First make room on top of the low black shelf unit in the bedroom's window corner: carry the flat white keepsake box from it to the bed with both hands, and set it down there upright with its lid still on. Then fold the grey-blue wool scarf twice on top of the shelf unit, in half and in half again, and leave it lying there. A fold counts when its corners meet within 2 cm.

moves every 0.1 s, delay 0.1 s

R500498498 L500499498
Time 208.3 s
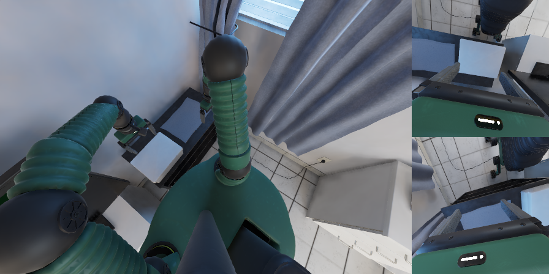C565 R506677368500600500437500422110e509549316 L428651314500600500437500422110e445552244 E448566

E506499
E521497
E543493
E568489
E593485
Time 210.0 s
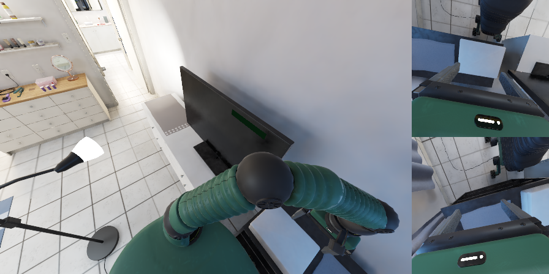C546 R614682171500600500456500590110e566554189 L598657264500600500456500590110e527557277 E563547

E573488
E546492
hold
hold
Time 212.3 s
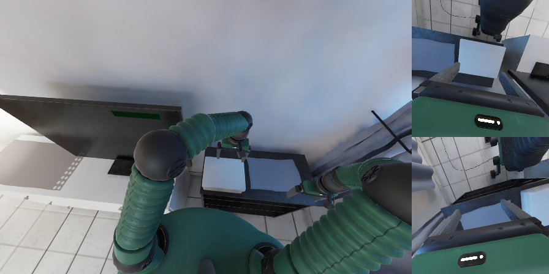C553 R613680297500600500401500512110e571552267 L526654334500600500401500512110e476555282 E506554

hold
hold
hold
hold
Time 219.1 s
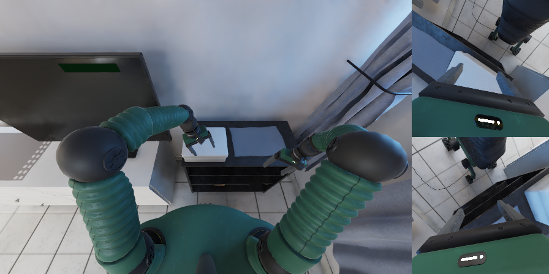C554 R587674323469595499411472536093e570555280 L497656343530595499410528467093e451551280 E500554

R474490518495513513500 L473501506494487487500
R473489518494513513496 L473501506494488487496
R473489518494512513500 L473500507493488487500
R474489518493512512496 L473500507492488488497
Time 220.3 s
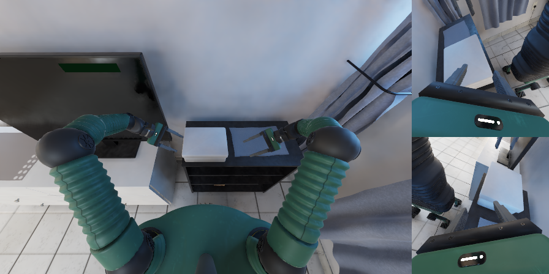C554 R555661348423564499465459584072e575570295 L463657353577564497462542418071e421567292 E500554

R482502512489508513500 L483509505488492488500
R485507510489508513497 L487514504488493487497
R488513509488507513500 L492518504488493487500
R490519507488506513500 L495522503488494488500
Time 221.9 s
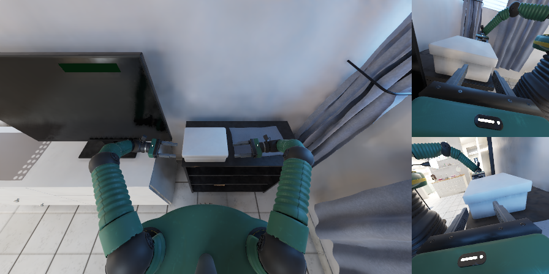C554 R543683357402518500500500600069e585615308 L455683358598517497497500400068e406617306 E500554

R500498498 L501498498
R500497498
hold
L500498498
hold
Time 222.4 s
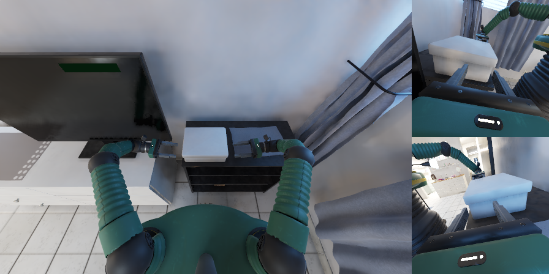C554 R543683357402518500500500600069e585614308 L456683358598518497497500400068e406617306 E500554

hold
R495508502 L506507503
R490516506 L513515507
R485516507 L517515507
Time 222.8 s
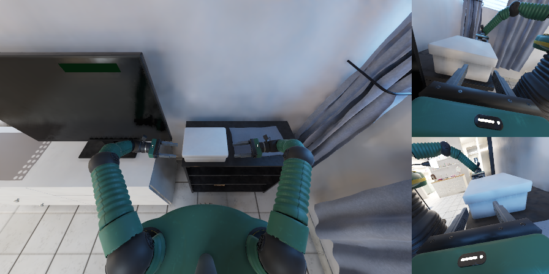C554 R541686358402518500500500600069e584619309 L457686359598518497497500400068e408621307 E500554

R483511505 L518510505
R483505501500500500500 L518504502500499500500
R486500499e490500505 L515500499
R491498499 L509498498
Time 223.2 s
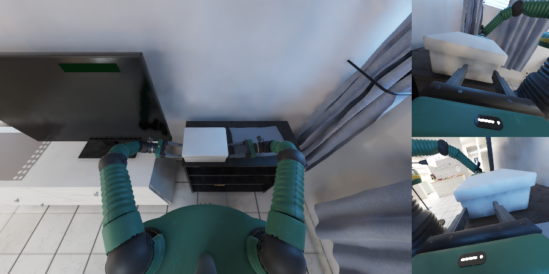C554 R534690360401517499499500600069e581621310 L465690361598517497497500400068e410622308 E500554

L503498499
hold
hold
R500498499 L501499499
R497498499 L503499499
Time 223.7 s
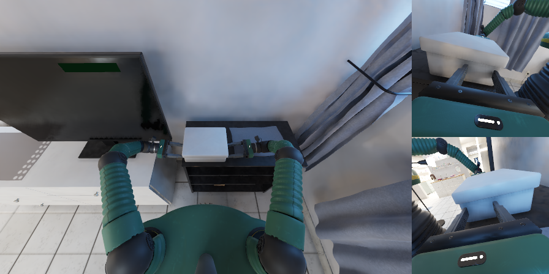C554 R533690360402517500500500600069e580620311 L466690361598517497497500400068e410622308 E500554

R494498499 L506499498
R493498499 L507498498
R493498499 L508498499
R492499498 L508498499
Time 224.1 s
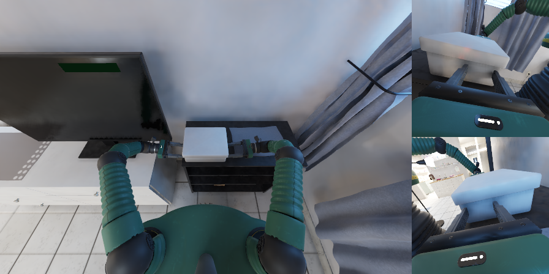C554 R532690360402518501501500600069e580619311 L467690361598518499499500400068e410621308 E500554

R492499498 L509499498
R491499498
L510499498
hold
R490497498 L510497498
R490489498 L510489498
R490479498 L510479498
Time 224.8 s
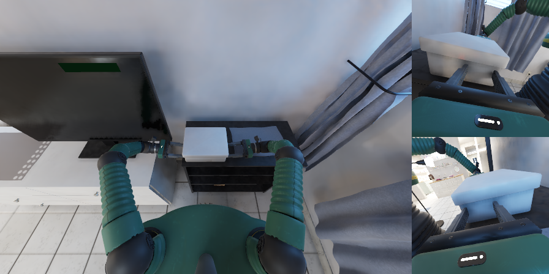C554 R532689360402518501501500600069e580619311 L467690361598518499499500400068e410621308 E500554

R490472497 L510472497
R490471497 L510470497
R490473498 L510473498
R490478498 L511478499
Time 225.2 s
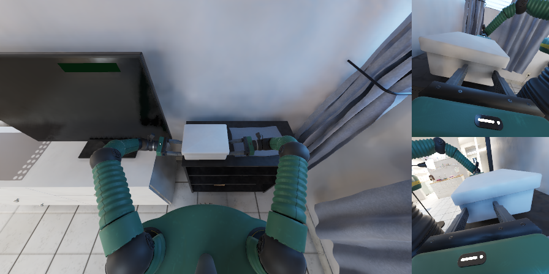C554 R532679360402518501501500600069e580607310 L467679361598518499499500400068e409609307 E500554

R490486498 L511486498
hold
hold
L510497498
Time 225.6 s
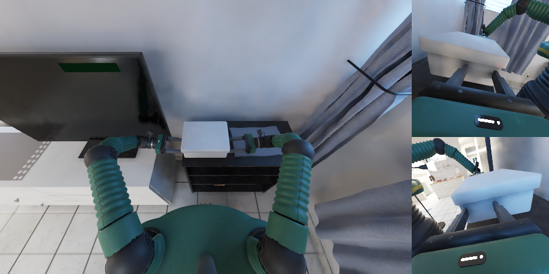C554 R532675360402518501501500600069e580605309 L467675361598518499499500400068e409607307 E500554

B499500500
R490498497 B493500500
L511497498 B481499500
L511496496 B468499500
B457500500
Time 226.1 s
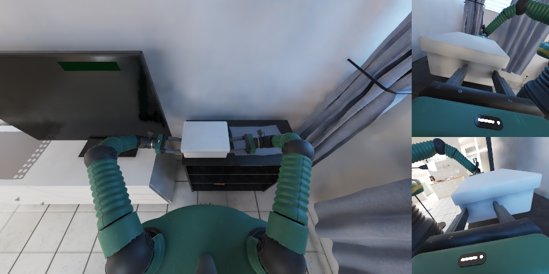C554 R532676359402518501501501600069e580605307 L467675360598518499499499400068e409607304 E500554

B448500500
B442500500
B440500500
B441499500
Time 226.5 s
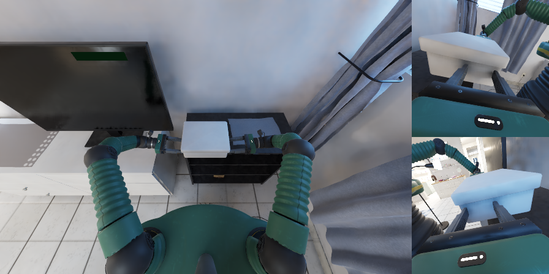C554 R532675360402518501501500600069e580605309 L467675360598518499499500400068e409607306 E500554

B445499500
B452500500
B461500500
B473500500
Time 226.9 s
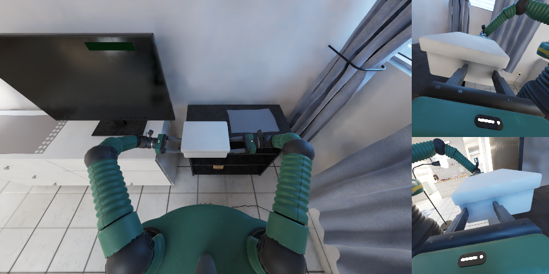C554 R532675361402518501501500600069e580605308 L467675361598518499499500400068e409607306 E500554

B487500500
B497500501
B501500503
B500501506
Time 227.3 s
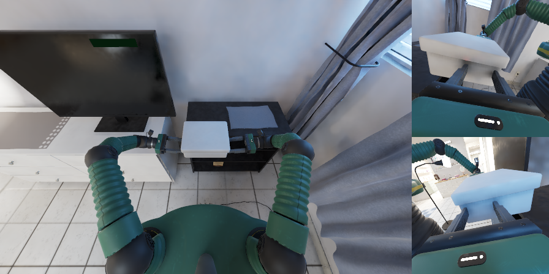C554 R532675361402518501501500600069e580605310 L467675361598518499499500400068e409608308 E500554

B499501508
B499501510
B498501513
B497501514
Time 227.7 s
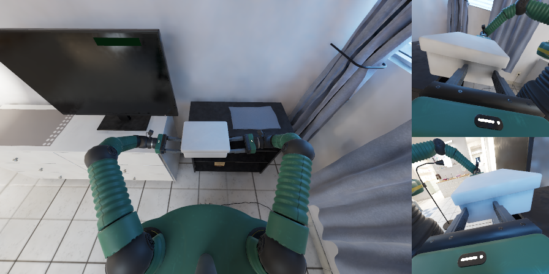C554 R532675360402518501501500600069e580605310 L467675361598518499499500400068e409607307 E500554

B497501515
B497501516
B497501516
B497501516
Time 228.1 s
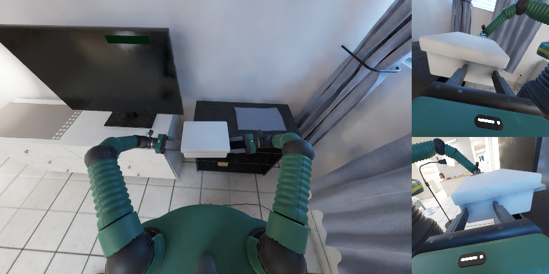C554 R532675360402518501501500600069e580605309 L467675361598518499499500400068e409607307 E500554

B498501516
B498501514
B498501512
B498501511
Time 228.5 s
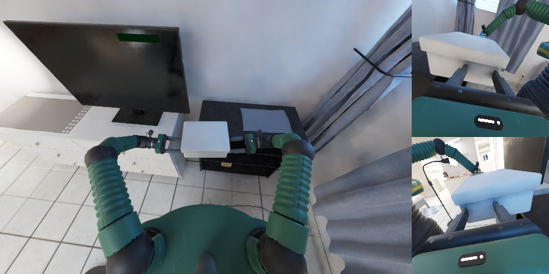C554 R532675360402518501501500600069e580605309 L467675361598518499499500400068e409607307 E500554

B498501509
B499501506
B500500503
B500500502
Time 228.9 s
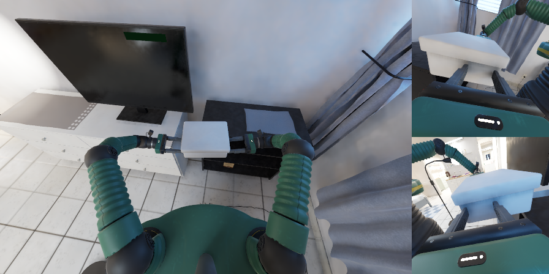C554 R532675360402518501501500600069e580605309 L467675361598518499499500400068e409607307 E500554

B499500502
B499501504
B499501507
B498501510
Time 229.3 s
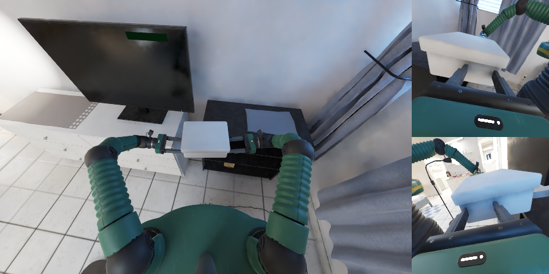C554 R532675360402518501501500600069e580605309 L467675361598518499499500400068e409607307 E500554

B497501512
B498501514
B498501515
B497501516
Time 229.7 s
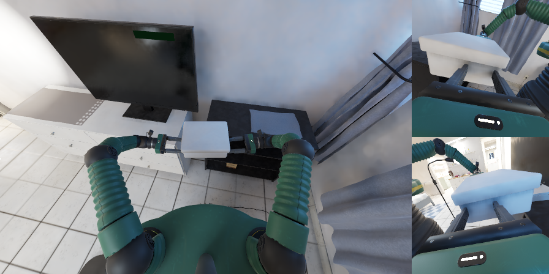C554 R532675360402518501501500600069e580605309 L467675361598518499499500400068e409607307 E500554

B497501516
B497501516
B497501516
B497501515
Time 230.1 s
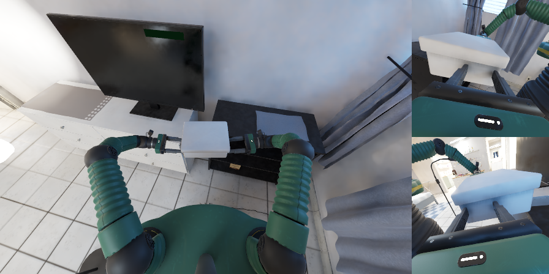C554 R532675360402518501501500600069e580605309 L467675361598518499499500400068e409607307 E500554

B498501513
B498501511
B498501509
B499501507
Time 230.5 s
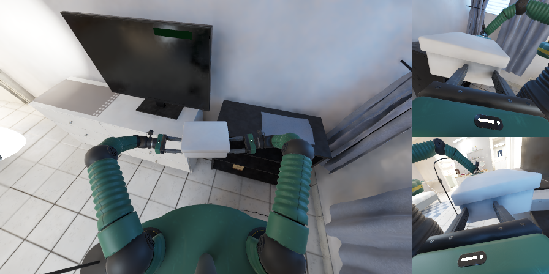C554 R532675360402518501501500600069e580605309 L467675361598518499499500400068e409607307 E500554

B499501504
hold
B500500502
B500500504
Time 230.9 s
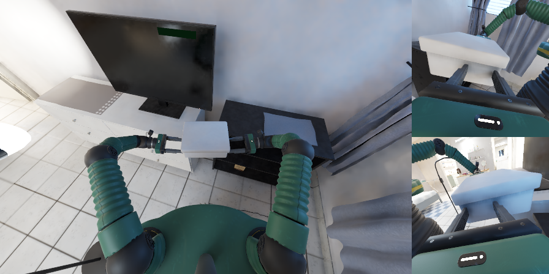C554 R532675360402518501501500600069e580605309 L467675361598518499499500400068e409607307 E500554

B499500506
B498501509
B498501512
B498501513
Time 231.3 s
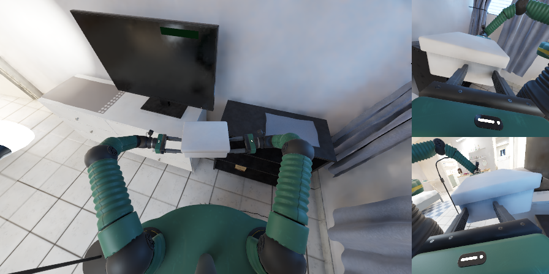C554 R532675360402518501501500600069e580605309 L467675361598518499499500400068e409607306 E500554

B497501514
B497501516
B497501516
B497502516
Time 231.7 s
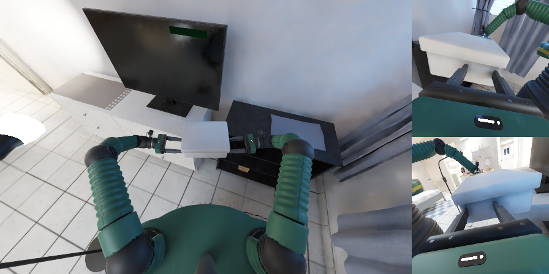C554 R532675360402518501501500600069e580605309 L467675361598518499499500400068e409607307 E500554

B497502516
B497501515
B498501514
B498501512
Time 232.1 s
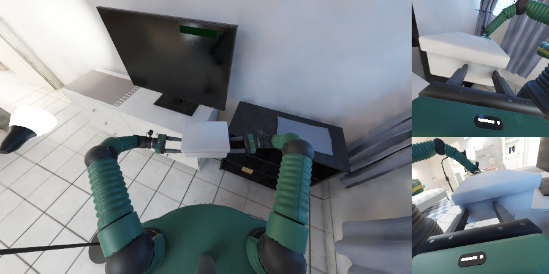C554 R532675360402518501501500600069e580605309 L467675361598518499499500400068e409607307 E500554

B498501510
B499500507
B499500505
hold
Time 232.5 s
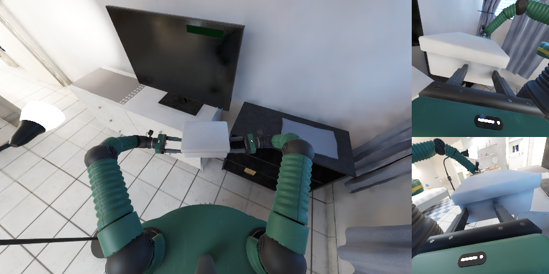C554 R532675360402518501501500600069e580605309 L467675361598518499499500400068e409607307 E500554

B500500501
B500500503
B499501506
B498501508
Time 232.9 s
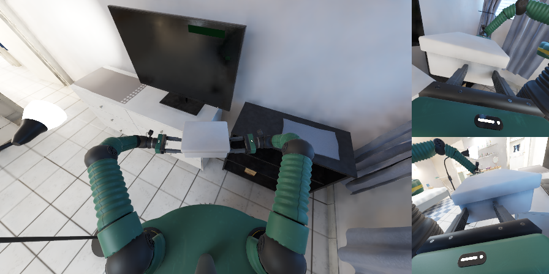C554 R532675360402518501501500600069e580605309 L467675361598518499499500400068e409607307 E500554

B498501510
B498501513
B498501514
B497501515
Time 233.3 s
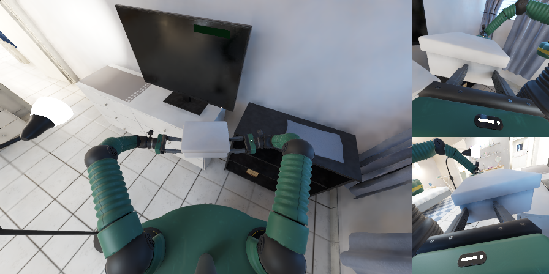C554 R532675360402518501501500600069e580605309 L467675361598518499499500400068e409607307 E500554

B497501516
B497501516
B497502516
B497502516
